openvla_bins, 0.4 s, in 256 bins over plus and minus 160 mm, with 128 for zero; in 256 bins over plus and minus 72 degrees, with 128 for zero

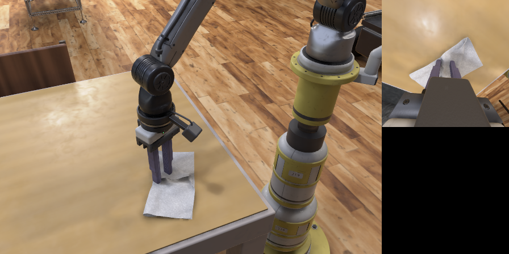R -60 98 726, 2 78 63, 65 -49 58, 23. Camera 1312, -1 -78 -62

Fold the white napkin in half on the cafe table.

128 123 123 128 128 128 72
